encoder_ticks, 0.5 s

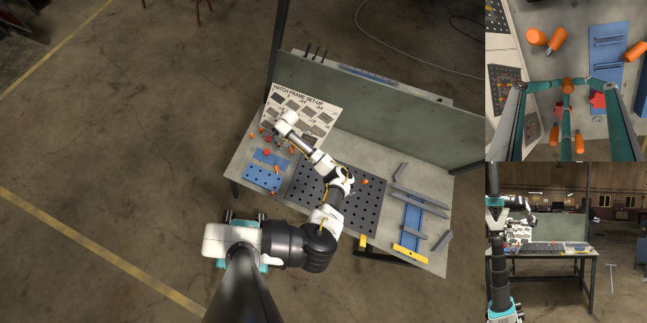R joints 53 33 -67 90 59 -91 -72, 599 -169 859, 0 0 -100, -55 83 0, 17, tips 0 -14 198, 15 11 199, -11 7 199. Torso joints 471. Base. Camera 35 -2 1970, 36 4 -93, 11 -99 0
2648,2418,1287,3077,2718,1015,1224,17,0,-14,198,15,11,199,-11,7,199,471,0,0,2048

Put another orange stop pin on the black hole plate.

2689,2441,1310,3138,2762,951,1251,18,0,9,190,-16,-11,183,18,-10,185,471,0,0,2048
